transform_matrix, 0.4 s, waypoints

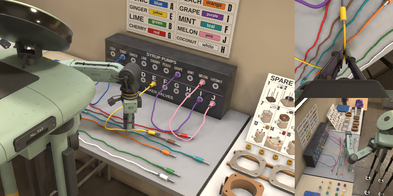R 553 -57 58, 0 0 -100, -76 -65 0, 5. Base. Camera -423 -712 923, 73 43 -52, 53 -85 4
matrix: 0.653 -0.757 0.003 0.553 -0.757 -0.653 -0.002 -0.057 0.003 -0.002 -1.000 0.058; gripper: 0.005
base: 0.000 0.000 0.000

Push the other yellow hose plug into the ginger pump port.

matrix: 0.419 -0.908 -0.003 0.525 -0.908 -0.419 -0.003 -0.083 0.001 0.004 -1.000 0.091; gripper: 0.000
base: 0.001 0.000 0.000
